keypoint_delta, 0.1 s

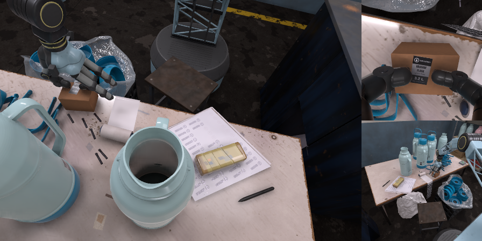R -295 560 442, -4 100 1, 100 4 -4, 26, tips 0 -26 158, 30 121 160, 0 24 160, -30 122 160. Camera 1237, 10 85 51, 99 -12 0

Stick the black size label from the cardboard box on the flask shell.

R495505502505501494514498500t500498500i500504497m500501500r500502498
